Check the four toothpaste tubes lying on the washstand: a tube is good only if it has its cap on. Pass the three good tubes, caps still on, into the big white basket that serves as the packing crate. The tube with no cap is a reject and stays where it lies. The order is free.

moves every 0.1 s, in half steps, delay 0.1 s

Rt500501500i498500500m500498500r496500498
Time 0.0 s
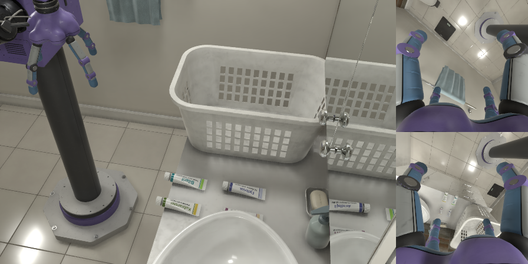C544 R406665483500600500555500583195t500390679i609500679m500609679r391500679 L443665670500600500477500403195t500610679i610500679m500390679r390500679

Rt500504501i492500502m500492502r488500494
Rt500524507i484500504m500484504r486500493
Rt500524507i484500504m500484504r487500493
Rt500525506i484500504m500484504r488500493
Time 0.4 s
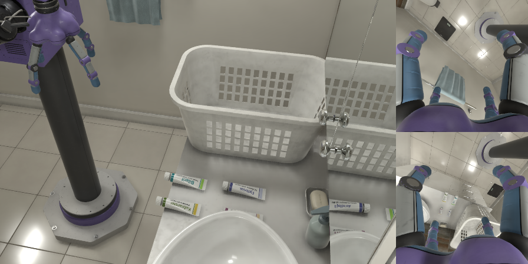C544 R406665483500600500555500583174t500405684i598500682m500598682r379500673 L443665670500600500478500403195t500610679i610500679m500390679r390500679

Rt500525503i484500503m500484503r489500493
Rt500525502i484500502m500484502r489500493
Rt500520500i484500501m500484501r490500492
Rt500514499i484500501m500484501
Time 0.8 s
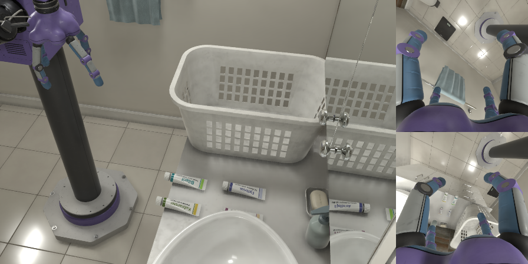C544 R406665483500600500555500583122t500437688i579500685m500579685r366500665 L443665670500600500478500403195t500610679i610500679m500390679r390500679

Rt500509498i484500500m500484500r496500497
Rt500507498i484500499m500484499
Rt500506497i484500498m500484498
Rt500507497i484500498m500484498
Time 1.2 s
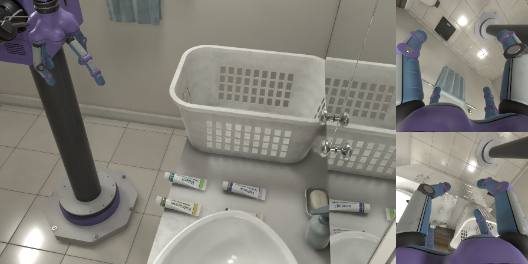C544 R406665483500600500555500583090t500450686i559500685m500559685r360500661 L443665670500600500478500403195t500610679i610500679m500390679r390500679

Rt500508496i485500497m500485497
Rt500509495i485500496m500488497
Rt500507496i485500496m500492497
R502502501502498499500i485500495m500494497
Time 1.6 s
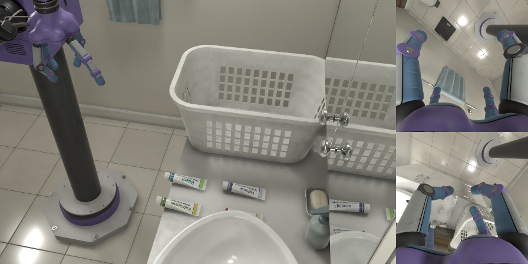C544 R406665483500600500555500583062t500461680i540500681m500542682r360500661 L443665670500600500478500403195t500610679i610500679m500390679r390500679

R506504505504496499500i486500495
R511504507505492496500i486500494
R513504509507490496500i486500493
R514506510509488495500i487500493
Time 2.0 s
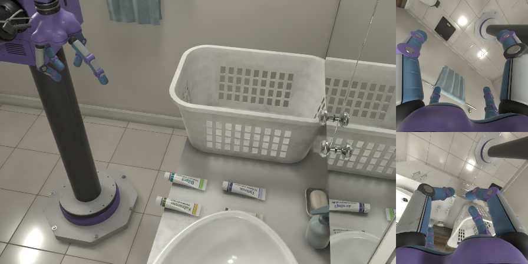C544 R407665484501600503551497586056t500463679i523500675m500538679r360500661 L443665670500600500478500403195t500610679i610500679m500390679r390500679

R518508511511486495500i487500492
R522508516512484492500i488500492
R524508518514484490500i488500491
R525508520515482489500i488500491
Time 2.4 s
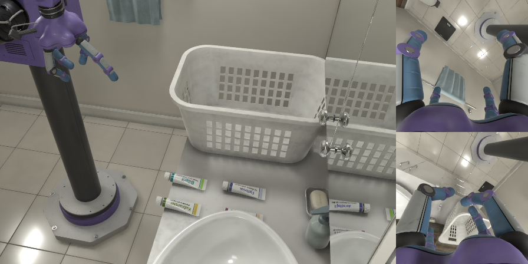C544 R411667488505599511542487590056t500463679i507500665m500538679r360500661 L443665670500600500478500403195t500610679i610500679m500390679r390500679

R530510522517480487500i489500491
R533508526518478484500i490500490
R533506527520478483500i490500490
R536504529521476481500i491500489
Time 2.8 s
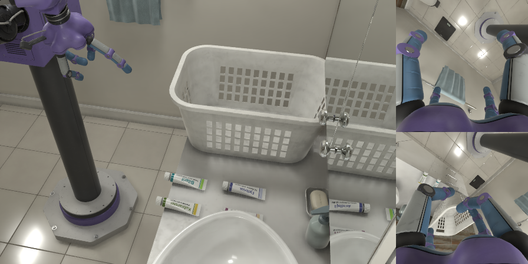C544 R418669493512596525526473593056t500463679i494500654m500538679r360500661 L443665670500600500478500403195t500610679i610500679m500390679r390500679

R540504530521476479500i491500489
R543502531522478477500i492500489
R545498532525478473500i492500489
R547494532526478469500i493500488
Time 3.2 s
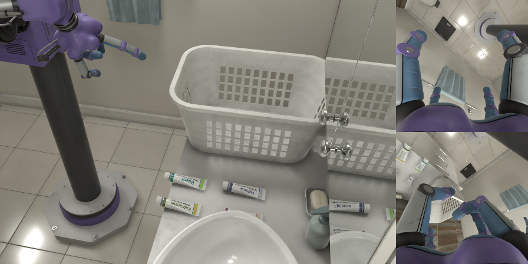C544 R427669500520588543504456590056t500463679i483500640m500538679r360500661 L443665670500600500478500403195t500610679i610500679m500390679r390500679

R549492529526480467500i493500488
R551488529527482465500i494500488
R554484525526484463500i495500489
R556480520528488462500i498500492
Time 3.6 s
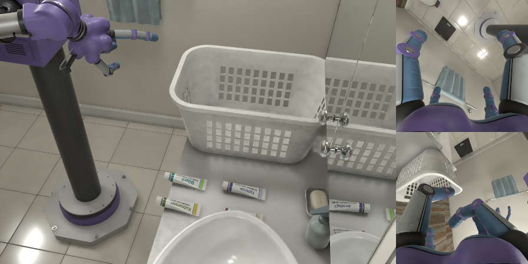C544 R437667507531572562479442578056t500463679i475500626m500538679r360500661 L443665670500600500478500403195t500610679i610500679m500390679r390500679

R559476515528492460500i499500494
R561474509527496458500i500500495
R563474500526502456500i500500495
R564474489526506456500i501500495
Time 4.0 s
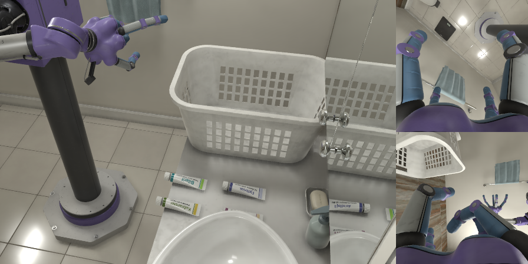C544 R450661510545548576457437565056t500463679i473500617m500538679r360500661 L443665670500600500478500403195t500610679i610500679m500390679r390500679

R564474478526510456500
R566476469525516457500
R568480456525522459500
R567486444524528461500
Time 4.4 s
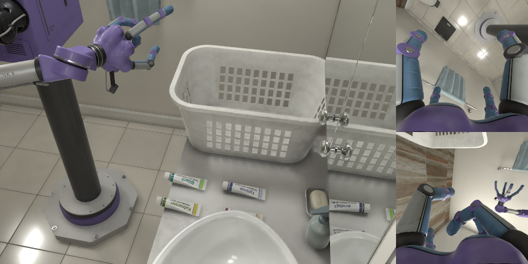C544 R464655505561517577443442558056t500463679i474500613m500538679r360500661 L443665670500600500478500403195t500610679i610500679m500390679r390500679

R564492435521532466500
R560498429519536473500
R553504425517538480500
R546508425514538485500
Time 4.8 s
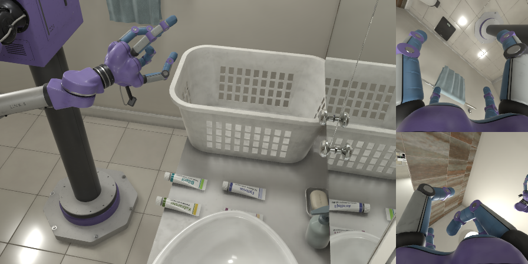C544 R477653491578491562444446563056t500463679i474500613m500538679r360500661 L443665670500600500478500403195t500610679i610500679m500390679r390500679

R540512425514536490500
R532516427513534494500
R529518431511532501500
R525520438509530503500
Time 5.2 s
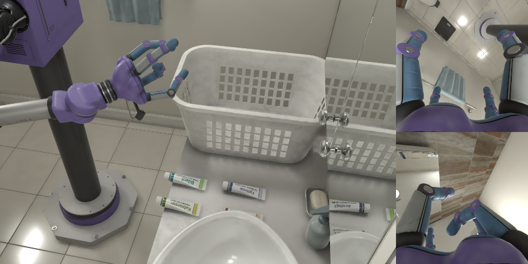C544 R485655474590481540457443570056t500463679i474500613m500538679r360500661 L443665670500600500478500403195t500610679i610500679m500390679r390500679

R522522443508528506500
R519526446509526510500
R516528449508524512500
R513534452507522515500
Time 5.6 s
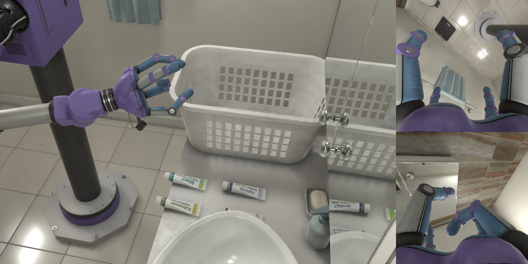C544 R490660461596484521474437573056t500463679i474500613m500538679r360500661 L443665670500600500478500403195t500610679i610500679m500390679r390500679

R511540453505520517500
R508546451504520520500
R508552450503520524500
R508558450502518527500
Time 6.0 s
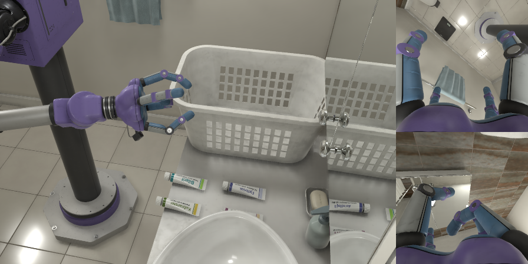C544 R492670451600496507493432573056t500463679i474500613m500538679r360500661 L443665670500600500478500403195t500610679i610500679m500390679r390500679

R508560450502516529500
R506566450502514533500
R503566455500510534500
R501556462499508530500
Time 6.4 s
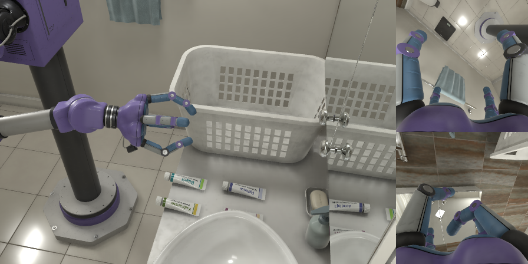C544 R492683440599517496514432572055t500463679i474500613m500538679r360500661 L443665670500600500478500403195t500610679i610500679m500390679r390500679

R499548469497508526500
R498548473497506526500
R499546477499504525500
R499544484499502525500
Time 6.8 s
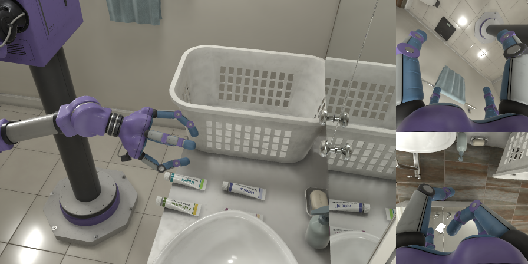C544 R492694433593535492530438572055t500463679i474500613m500538679r360500661 L443665670500600500478500403195t500610679i610500679m500390679r390500679

R500542492497500524500
R501540498499498523500
R502538501499496523500
R502536506499494523500
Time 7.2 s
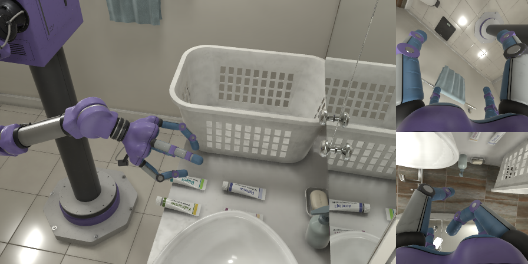C544 R492704432586550492539444573055t500463679i474500613m500538679r360500661 L443665670500600500478500403195t500610679i610500679m500390679r390500679

R501534510499494523500
R504530511498494521500
R504528513498492521500
R505524517498492521500
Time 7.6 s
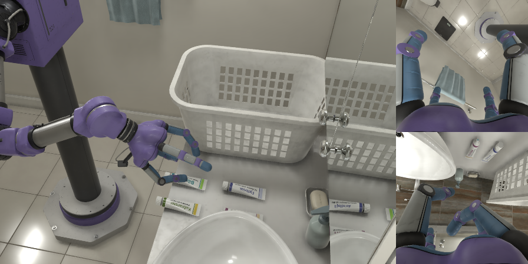C544 R492711434577563496543452576055t500463679i474500613m500538679r360500661 L443665670500600500478500403195t500610679i610500679m500390679r390500679

R506520519496492520500
R506516521496490520500
R506514521496490520500
R509510522495490518500
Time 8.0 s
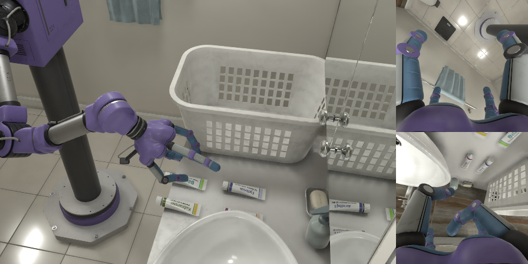C544 R493715438568574500544460580055t500463679i474500613m500538679r360500661 L443665670500600500478500403195t500610679i610500679m500390679r390500679

R509508522495492518500
R507506523495490516500
R507502523495490516500
R507500523495490516500
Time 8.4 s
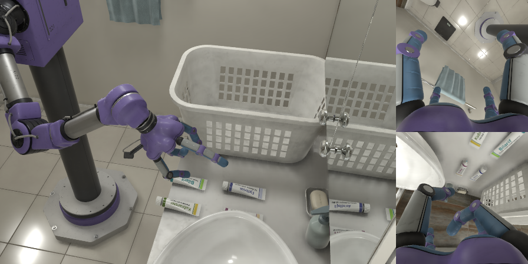C544 R494717443558581501542468585055t500463679i474500613m500538679r360500661 L443665670500600500478500403195t500610679i610500679m500390679r390500679

R509496522492490515500
R509496522491490513500
R509494522491488513500
R506492521493488512500
